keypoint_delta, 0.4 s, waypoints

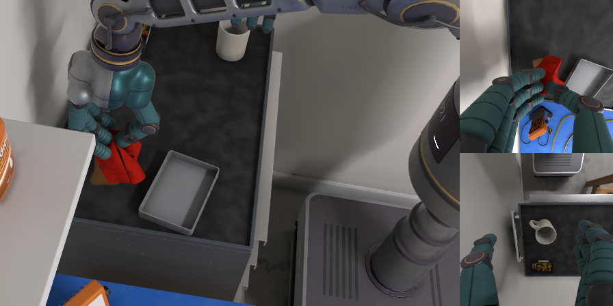R 188 888 1134, 0 100 0, -11 0 -99, 202, tips 0 -119 232, 37 116 235, 0 116 235, -37 116 235. L -122 950 702, -12 99 0, 99 12 -3, 1, tips 0 36 227, 37 8 229, 0 6 229, -37 8 229. Camera 1079, 11 81 58, 99 -14 0

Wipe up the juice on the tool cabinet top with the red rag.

R500499500499501501500501501 L499500499499499502508501501t500497499i500500500m500502498r500500500
